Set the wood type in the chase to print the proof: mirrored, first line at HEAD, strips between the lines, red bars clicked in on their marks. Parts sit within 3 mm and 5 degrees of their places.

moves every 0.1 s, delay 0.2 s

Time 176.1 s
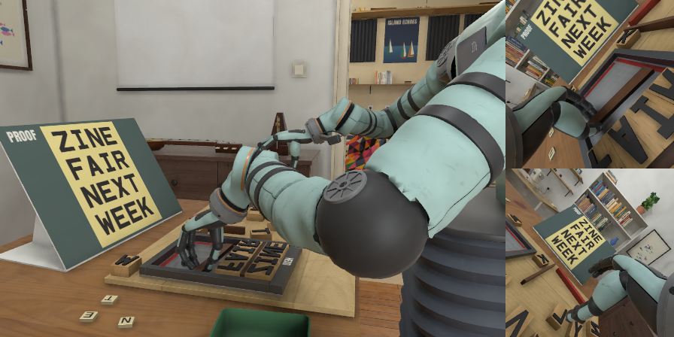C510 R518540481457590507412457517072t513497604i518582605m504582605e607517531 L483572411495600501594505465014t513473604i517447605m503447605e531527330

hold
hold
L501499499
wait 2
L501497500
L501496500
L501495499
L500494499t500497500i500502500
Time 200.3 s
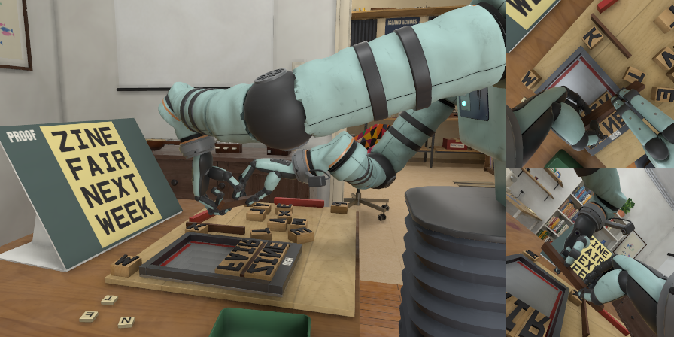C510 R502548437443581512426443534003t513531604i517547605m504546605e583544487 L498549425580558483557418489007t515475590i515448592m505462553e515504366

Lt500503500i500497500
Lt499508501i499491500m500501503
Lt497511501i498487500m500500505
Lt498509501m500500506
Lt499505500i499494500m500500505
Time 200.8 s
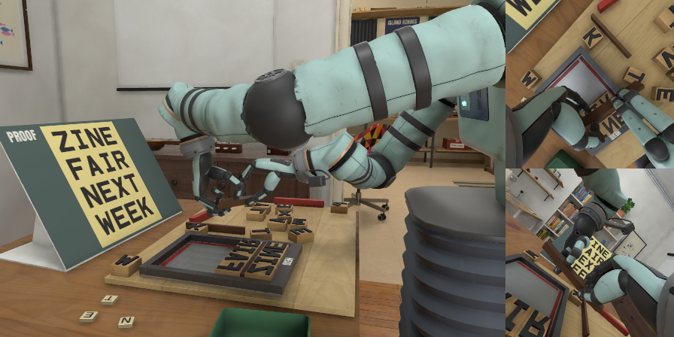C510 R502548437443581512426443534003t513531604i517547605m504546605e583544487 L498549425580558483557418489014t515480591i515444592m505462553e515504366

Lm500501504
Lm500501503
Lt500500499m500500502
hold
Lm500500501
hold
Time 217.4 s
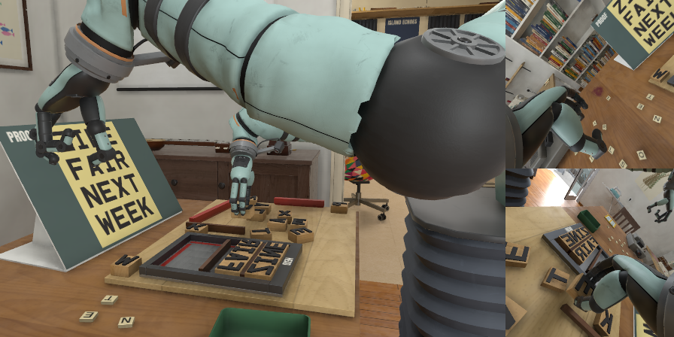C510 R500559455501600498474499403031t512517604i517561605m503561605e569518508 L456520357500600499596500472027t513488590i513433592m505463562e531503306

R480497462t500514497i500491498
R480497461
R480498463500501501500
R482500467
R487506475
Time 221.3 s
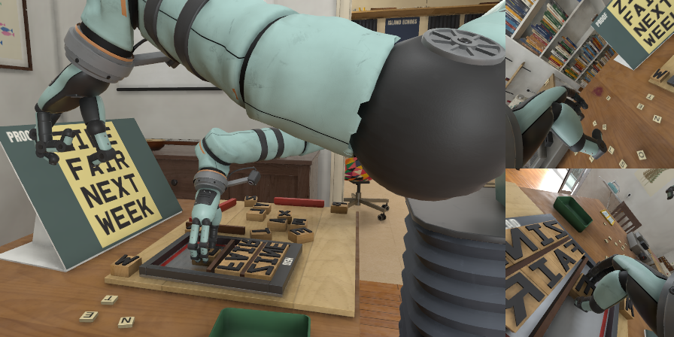C510 R486570419500600498472498404031t512517604i518561605m503561605e554517474 L456520357500600499596500472027t513488590i513433592m505463562e531503306

R505498499
R505498499
R504498500
R504498500
hold
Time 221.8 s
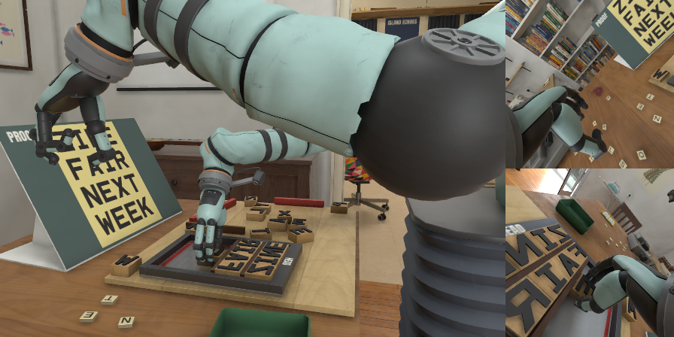C510 R488570418500600498472498404031t512517604i518561605m503561605e555518476 L456520357500600499596500472027t513488590i513433592m505463562e531503306

hold
Rt502514497m501494498
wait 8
Rt502510498i500493499m500496499
Rt501504500i500498500m500499500
Rt500499500i500501500m500501500
Rt500499500i500501500m500501500
Rt500499500i500502500m500502500
Rt500498500i500502500m500503500
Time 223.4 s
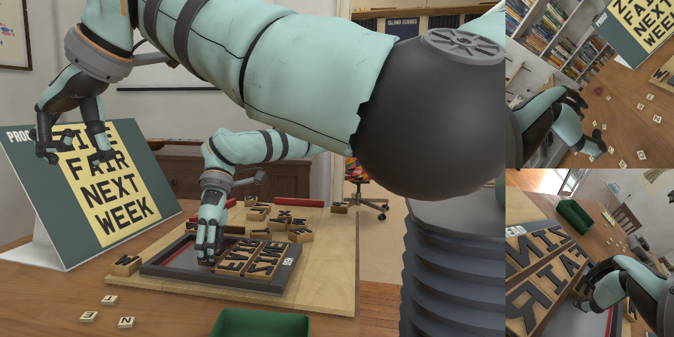C510 R488570418500600498472498404034t512515604i517562605m503562605e555518476 L456520357500600499596500472027t513488590i513433592m505463562e531503306

R501498501t500495500i500505500m500506500
Rt501496500i500505500
hold
hold
hold
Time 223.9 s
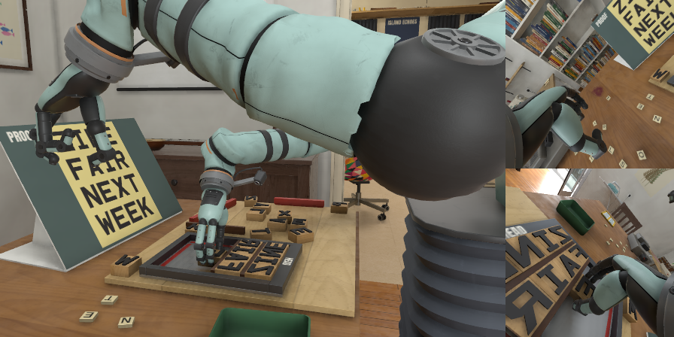C510 R488570418500600498472498404043t512511604i517567605m503568606e555518476 L456520357500600499596500472027t513488590i513433592m505463562e531503306

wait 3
R501499501
hold
R501498500
hold
hold
R501489501t500498500i500502500m500502500
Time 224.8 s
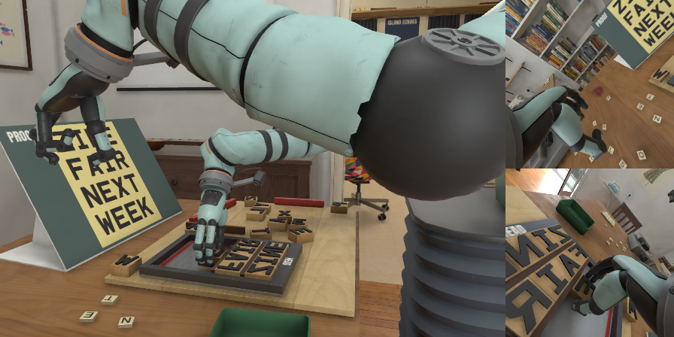C510 R488570418500600498472498404045t512511604i517568605m503568606e555518476 L456520357500600499596500472027t513488590i513433592m505463562e531503306

R501480502500502500500t500493500i500507500m500506500
R502478506500509500500
R503479509500516500500
R505484516500518500500
R506491522500518500500
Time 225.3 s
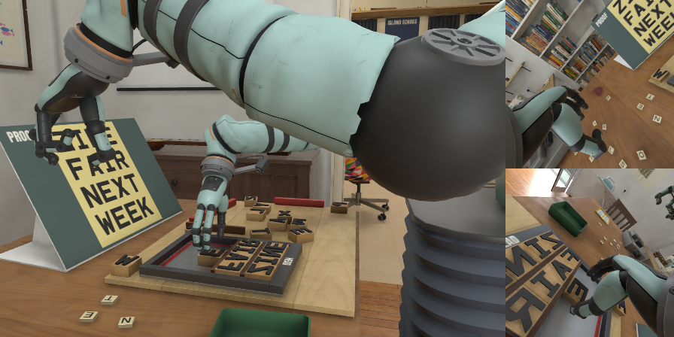C510 R488562420499600498463498407056t512505605i517574605m503573606e555517480 L456520357500600499596500472027t513488590i513433592m505463562e531503306

R505495525500518500500
R505498525499518500500
R505498524499519500500
R505498524500519500500
R505499525500518500500
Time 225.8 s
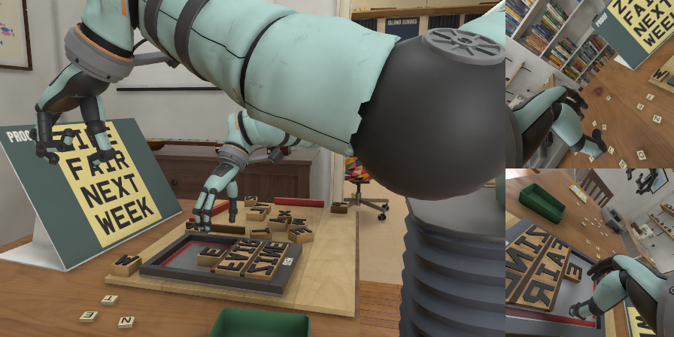C510 R490559432499600498433498426058t512504604i517575605m503574605e561518495 L456520357500600499596500472027t513488590i513433592m505463562e531503306

R505499525500518500500
R505499525500518500500
R505499524500518500500
R505499524501518499500
R505499525501518499500
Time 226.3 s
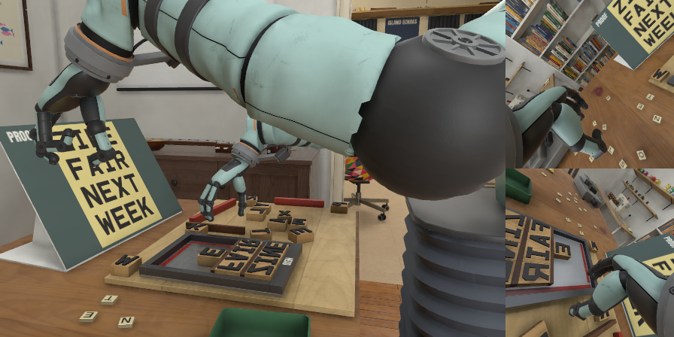C510 R492559445498600498411497455058t512504604i517575605m503574605e568521504 L456520357500600499596500472027t513488590i513433592m505463562e531503306

R505499525500519500500
R504498524500519500500
R505499525501518500500
R506499525501518500500
R506499524500518500500
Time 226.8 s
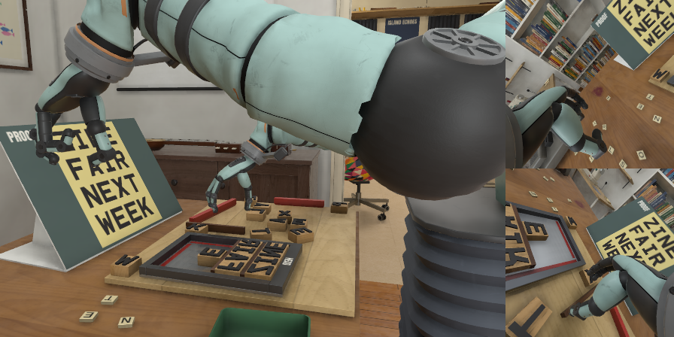C510 R494559459498600499401498489058t512504604i517575605m503574605e574523509 L456520357500600499596500472027t513488590i513433592m505463562e531503306

R506498525500518500500
R506498525501519500500
R505499524501519500500
R505500524500518500500
R505500524500518500500
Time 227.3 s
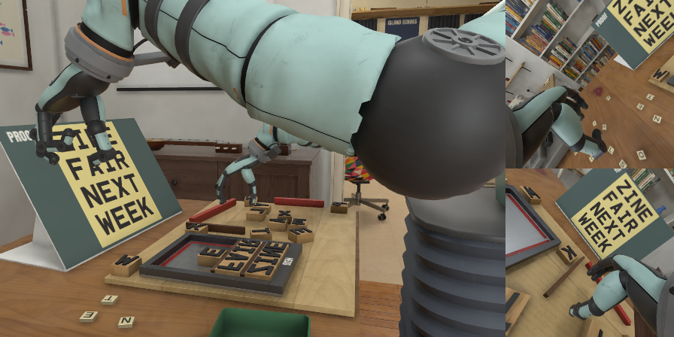C510 R496559473498600500403498525058t512504604i517575605m503574605e579525512 L456520357500600499596500472027t513488590i513433592m505463562e531503306

R505499525501518500500
R505499525501519500500
R504499524500519500500
R504499524500518500500
R504499525501518500500
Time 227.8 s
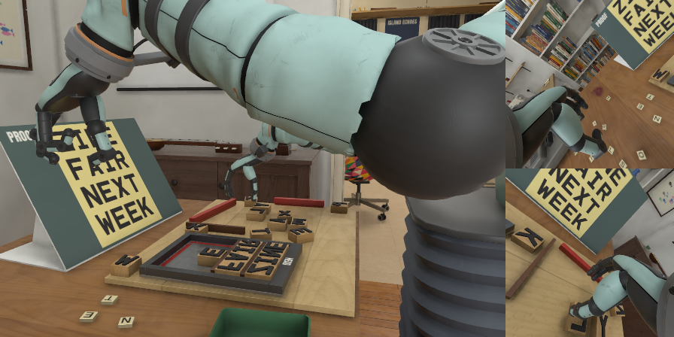C510 R498559487498600501418498558058t512504604i517575605m503574605e582527513 L456520357499600499596500472027t513488590i513433592m505463562e531503306

R505499525501519500500
R505499524500519500500
R505498524500518500500e497500498
R505498523501518500500
R505499523501518500500
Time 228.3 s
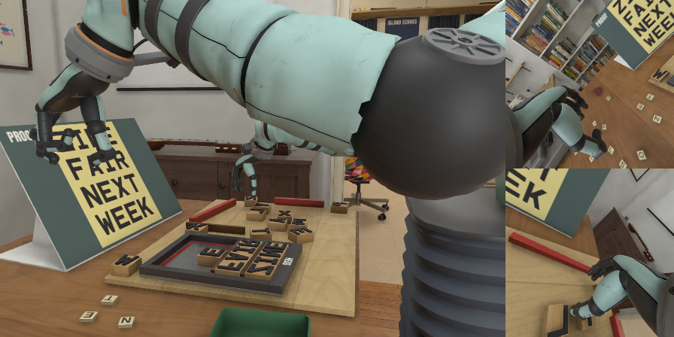C510 R500560501499600501444499583058t512504604i517575605m503574605e583529511 L456520357500600499596500472027t513488590i513433592m505463562e531503306

R505498523500518500500
R505497523500519500500
R505498523501519500500
R506499524501518500500e493497497
R506500524500518500500
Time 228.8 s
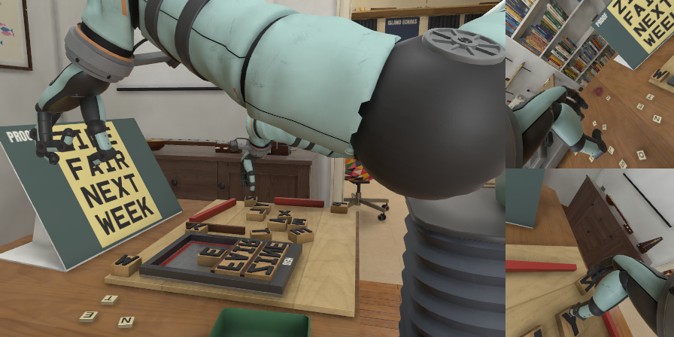C510 R502559515500600501477499597058t512504604i517575605m503574605e581530508 L456520357499600499596500472027t513488590i513433592m505463562e531503306

R505502523500517500500
R504507516501511500500
R503511509501504500500
R502510505
R501507503
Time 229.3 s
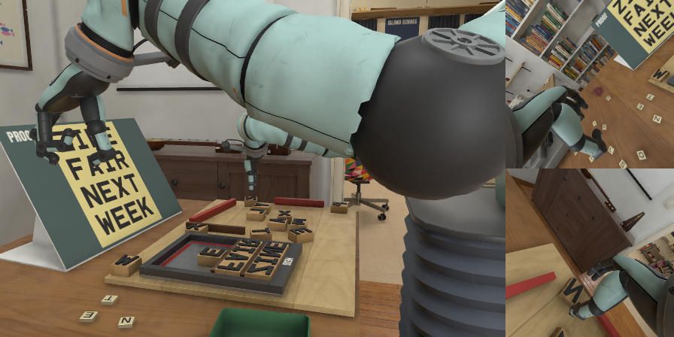C510 R504562526500600501505499600058t512504604i517575605m503574605e579529507 L456520357499600499596500472027t513488590i513433592m505463562e531503306

R501503500
hold
hold
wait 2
R500504501500501500500
R499508502
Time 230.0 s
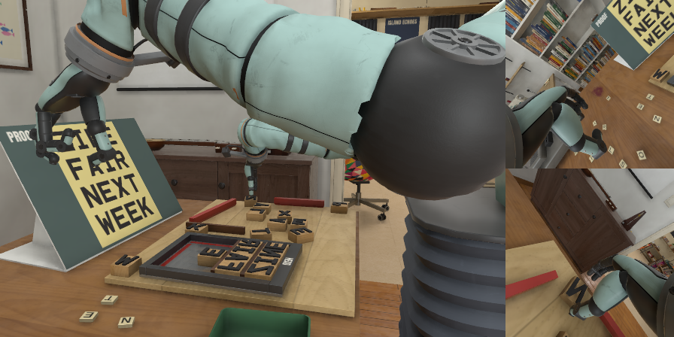C510 R504565527500600502504498600058t512504604i517575605m503574605e579529507 L456520357500600499596500472027t513488590i513433592m505463562e531503306

R500509501
R501509500
R501507500
R501504500
hold
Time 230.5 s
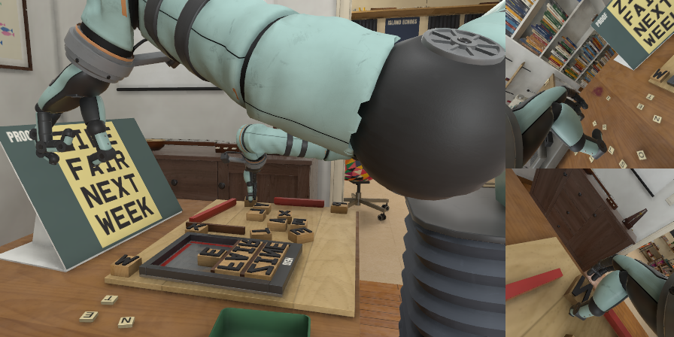C510 R504570527501600502505498600058t512504604i517575605m503574605e579529507 L456520357500600499596500472027t513488590i513433592m505463562e531503306

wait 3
Rt500503500i500497500m500497500
Rt500509500i500492500m500492500
Rt500502500i500499500m500499500
Rt501507500i500496500m500498500
Rt500503500i500497500m500496500
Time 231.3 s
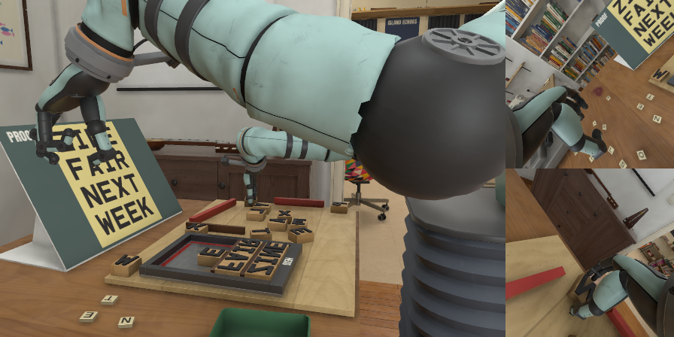C510 R503571527500600502505498600053t512506605i517572605m503571606e579529507 L456520357500600499596500472027t513488590i513433592m505463562e531503306

Rt500504500i500495500
Rt500504500i500495500m500495500
Ri500498500m500499500
Rt501508499i500496499m500498499
Rt501514498i500493499m500497499
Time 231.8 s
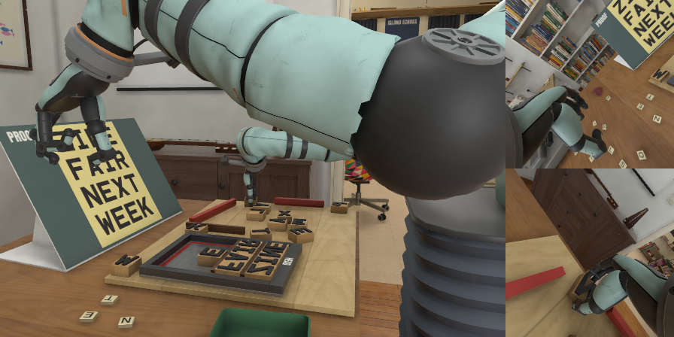C510 R504571527500600502505498600042t513512605i517566605m503566606e579529507 L456520357500600499596500472027t513488590i513433592m505463562e531503306

Rm500496499
Rt500514498i500491499m500494499
Ri500490499
hold
hold
R501489500
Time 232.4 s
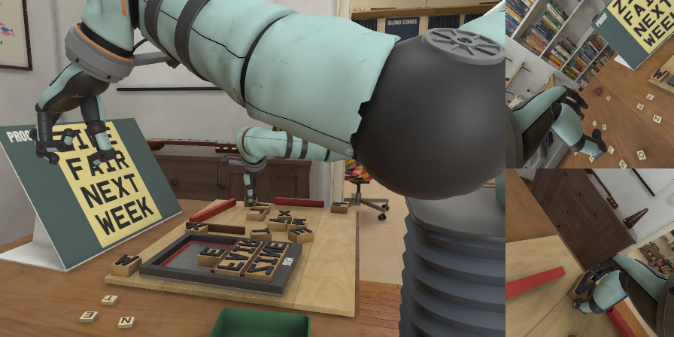C510 R503571527500600502505498600039t513514605i518565605m503566605e579529507 L456520357500600499596500472027t513488590i513433592m505463562e531503306

R501479500e497495503
R500473496500496500500
R499471489500491500500
R497481475500488500500
R493492461500486500500
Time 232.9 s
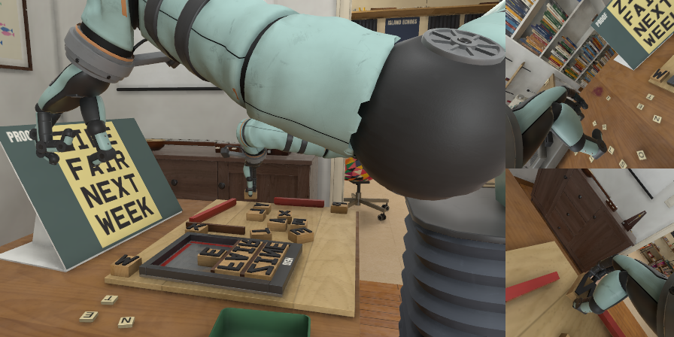C510 R503564526500600502503498600039t512513605i518565605m503566605e579528508 L456520357500600499596500472027t513488590i513433592m505463562e531503306

R492497455500486500500e493503488
R492498453500486500500
R491499454499486500500
R491500456499486500500
R492500456500486500500e490498488
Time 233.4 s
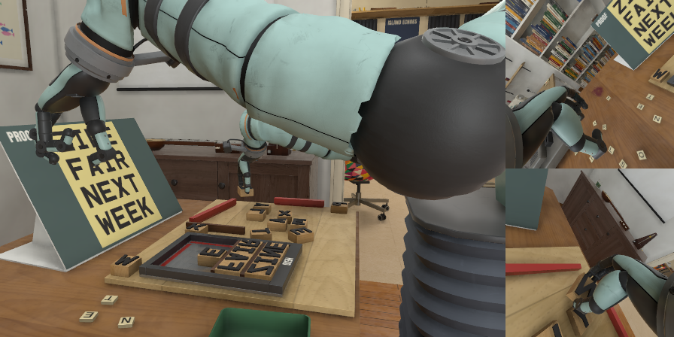C510 R499559505500600502477498597039t512513605i518565605m503566605e577531503 L456520357500600499596500472027t513488590i513433592m505463562e531503306

R492500456500486500500
R492499456499486500500
R492498456499486500500
R492498456499486500500e487494486
R492499456499486500500
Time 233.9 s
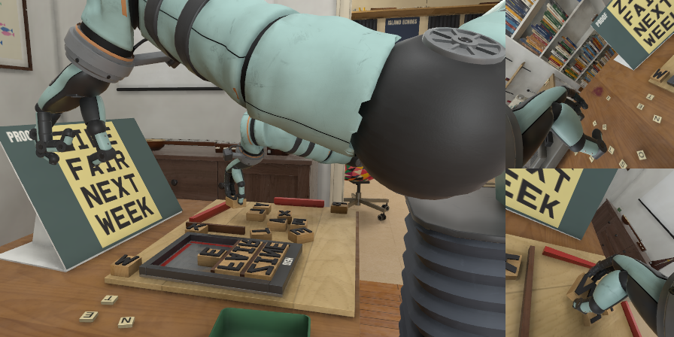C510 R494560480500600502452498587039t512513605i518565605m503566605e571531494 L456520357500600499596500472027t513488590i513433592m505463562e531503306

R492498457499486500500
R493497457500486501500
R493498456500486501500e486489484
R492497456499486500500
R491497456499486500500t502514498m501495499
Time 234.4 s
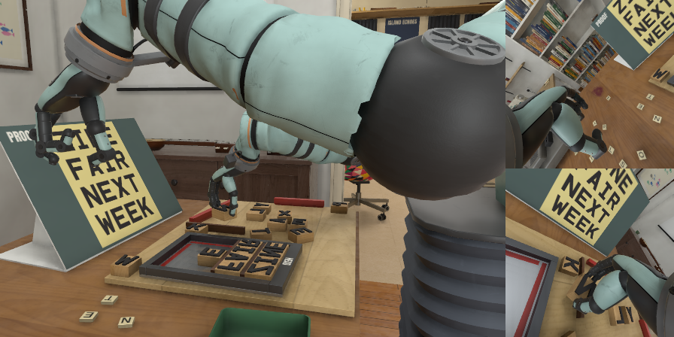C510 R488560455499600502430498571039t512513605i518565605m503566605e565528484 L456520357500600499596500472027t513488590i513433592m505463562e531503306

R492496455499486501500
R491496455499486501500
R491496456499486500500
R492497459499487500500e488482476
R493500463499488501500e488480479
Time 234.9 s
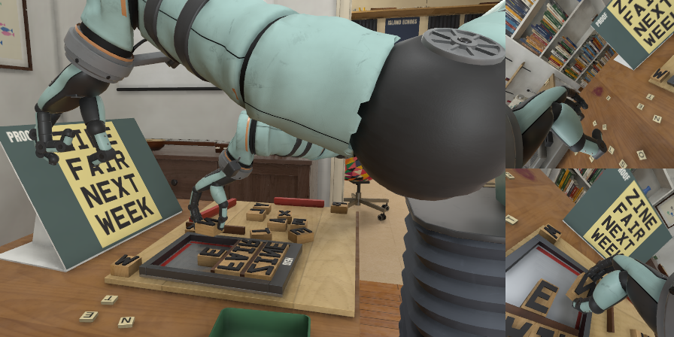C510 R483559429499600502413498550039t513513605i518565605m504566605e557522472 L456520357500600499596500472027t513488590i513433592m505463562e531503306

R495507472499489501500e491483484
R497513482499491500500e494488489
R499516492499495500500e496492492
R500516498e498494495
R501513501
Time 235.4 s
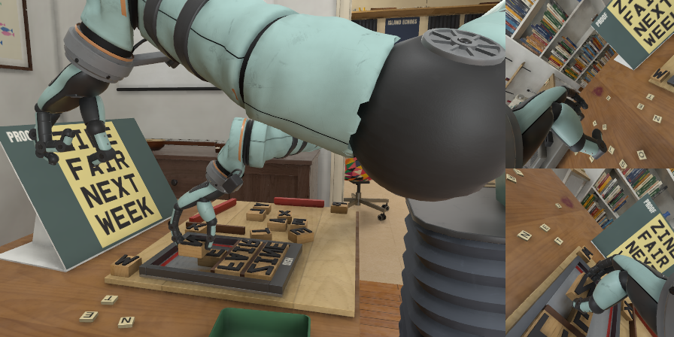C510 R479563411499600501404499529039t513513605i518565605m504566605e552513461 L456520357500600499596500472027t513488590i513433592m505463562e531503306

R502508501e499498496
R502504500
R501501499e498494495
R501500498
hold
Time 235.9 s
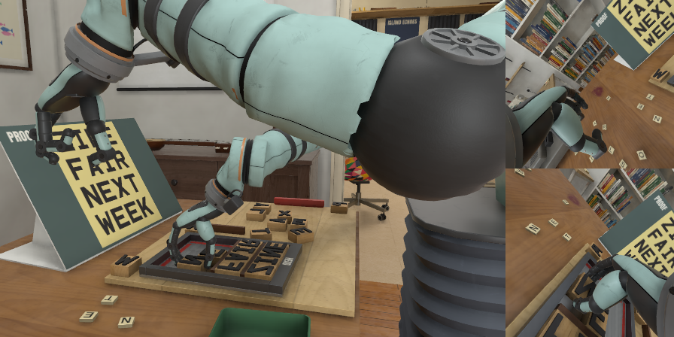C510 R479570410499600501404498528039t513513605i518565605m504565605e551511459 L456520357499600499596500472027t513488590i513433592m505463562e531503306

R501500500e499497497
R501500500
hold
hold
hold
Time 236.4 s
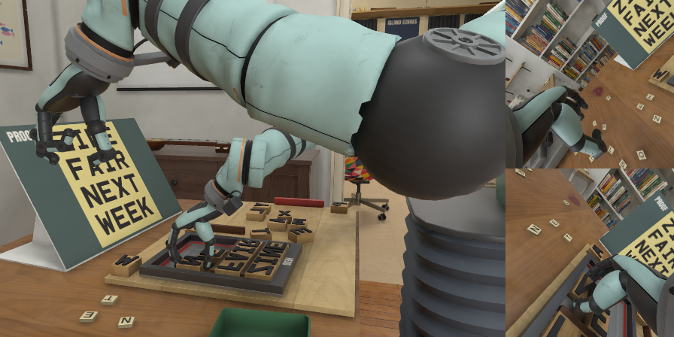C510 R479570409499600501404498528039t513513605i518565605m504565605e550509458 L456520357499600499596500472027t513488590i513433592m505463562e531503306

hold
R500499501e498496497
R499499501
R499499501e498495497
R500499501
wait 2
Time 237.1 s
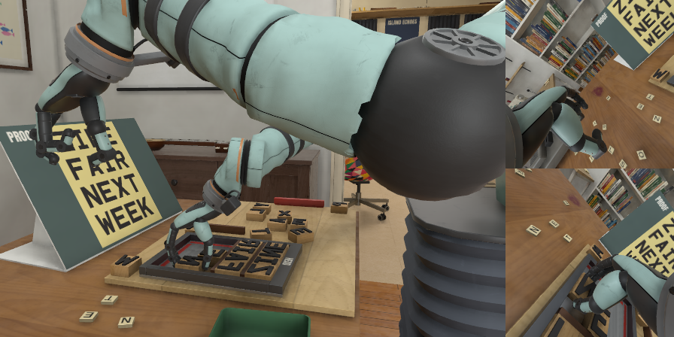C510 R478570409499600501404498528039t513513605i518565605m504565605e550507458 L456520357499600499596500472027t513488590i513433592m505463562e531503306

hold
Rt501507499i500496500m500498500
Rt500499500i500499500m500499500
Ri500501500m500501500
Rt500499500i500502500m500502500
Rt500499500i500503500m500503500
Rt500498500i500503500m500503500
Rt500496500i500504500m500504500
hold
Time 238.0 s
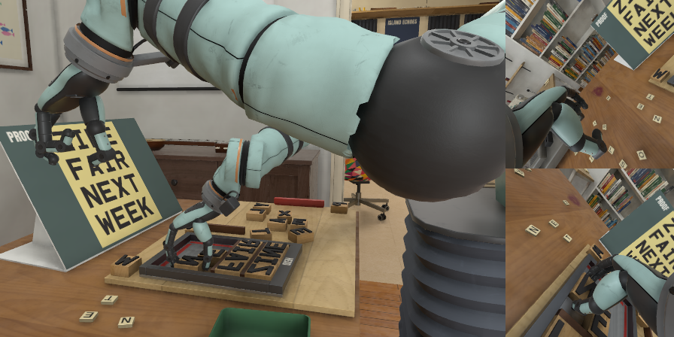C510 R478570409499600501404499528044t513511605i518567605m504568605e549507458 L456520357500600499596500472027t513488590i513433592m505463562e531503306

Rt500498500
hold
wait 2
R502490501t500499500i500501500m500501500e497492501
R503481501500499500500
R505476506500493500500
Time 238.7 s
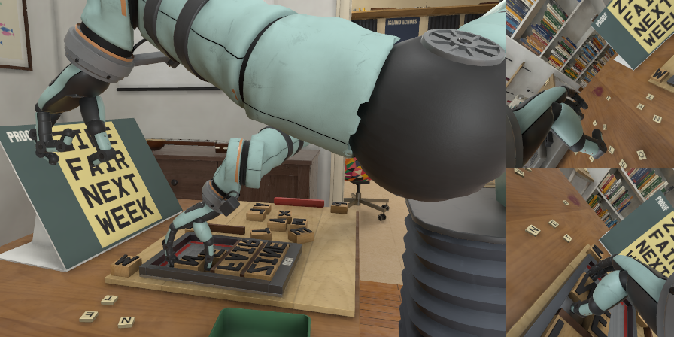C510 R478570409499600501404499528051t513507605i518571605m504571605e549507458 L456520357500600499596500472027t513488590i513433592m505463562e531503306

R507475512500486500500i500501500
R512483520500483500500
R516493527500482500500
R519497529499482499500e507496547
R519498529500482499500
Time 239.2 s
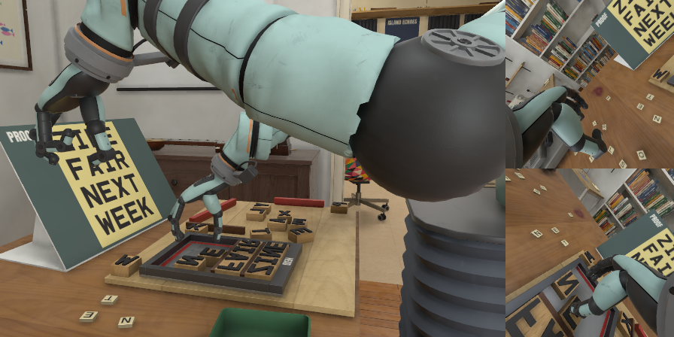C510 R482560415498600501400498507053t513507605i518572606m504572605e547501473 L456520357500600499596500472027t513488590i513433592m505463562e531503306

R519498529500482499500
R518498529500482499500
R518499529500482499500
R519500530500482499500
R519499529499482500500
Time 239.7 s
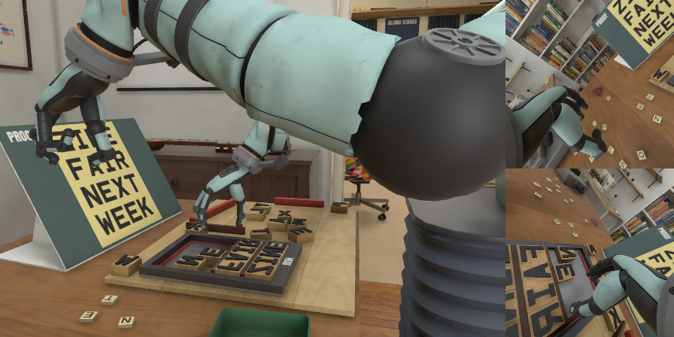C510 R492559431498600500404498473053t513507605i518572606m504572605e553499497 L456520357500600499596500472027t513488590i513433592m505463562e531503306

R518499528499482500500e517487529
R518500529500482499500
R519500529500482499500
R519500528500482499500
R518500528500483500500
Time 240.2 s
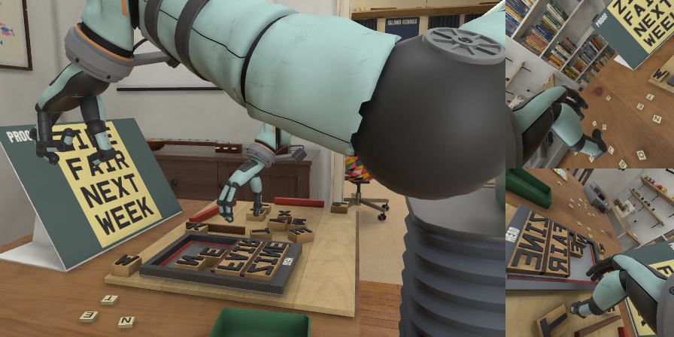C510 R502559447498600499419498442053t513507605i518572606m504572605e563494515 L456520357500600499596500472027t513488590i513433592m505463562e531503306

R518499528500482500500
R520498529500482499500
R520498528500482499500
R519499527500482499500
R518499527500482500500
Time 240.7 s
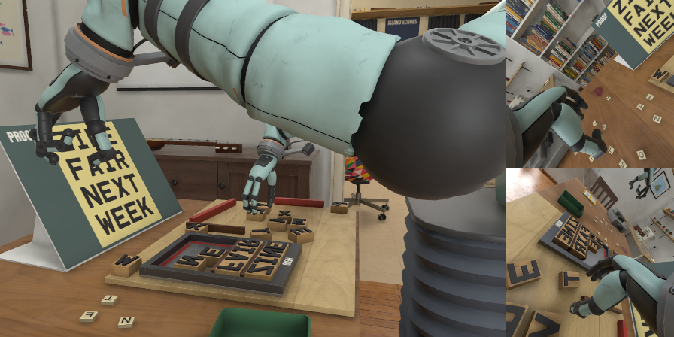C510 R512559462499600499443498418053t513507605i518572606m504572605e574488526 L456520357500600499596500472027t513488590i513433592m505463562e531503306

R518499527500482500500
R518499528499482499500
R518500528500482499500
R517501525500484500500
R514503522500487500500
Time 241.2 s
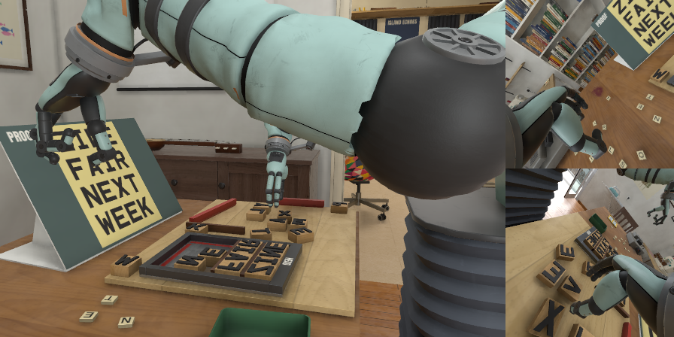C510 R522559477499600498474498403053t513507605i518572606m504572605e585490533 L456520357499600499596500472027t513488590i513433592m505463562e531503306

R509507516500492499500
R505511509
R502510503
R501506501
R501503500
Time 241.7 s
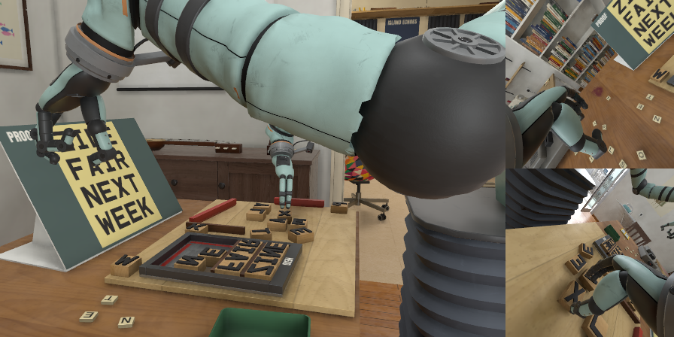C510 R527564486500600498490498401053t513507605i518572606m504572605e589493534 L456520357499600499596500472027t513488590i513433592m505463562e531503306

hold
hold
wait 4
R501499499
hold
hold
